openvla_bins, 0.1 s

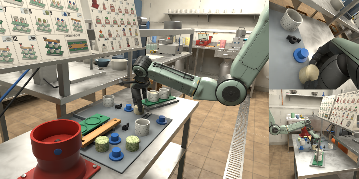R 22 84 1001, 12 94 33, -15 -31 94, 43, tips 19 24 149, 31 86 150, 8 86 150, -13 48 75. Base. Camera 442, 4 -95 -31

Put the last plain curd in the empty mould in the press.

131 121 126 128 126 127 63 128 128 128 128 128 128 128 128 128 128 128 127 128 128 128
